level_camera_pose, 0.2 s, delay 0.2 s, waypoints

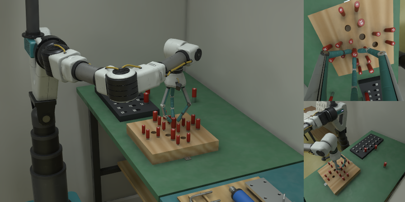R 87 869 1803, -1 100 -1, -92 -1 39, 25, tips 0 -17 198, 17 10 199, -17 10 199. Base. Camera 1819, 0 40 92, 100 0 0
R522717701499600499408499539025t500500500i500500500m500500500 B500500500

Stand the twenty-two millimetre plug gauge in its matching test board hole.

R529709722499600499408499539030t500496501m499501501 B499500500
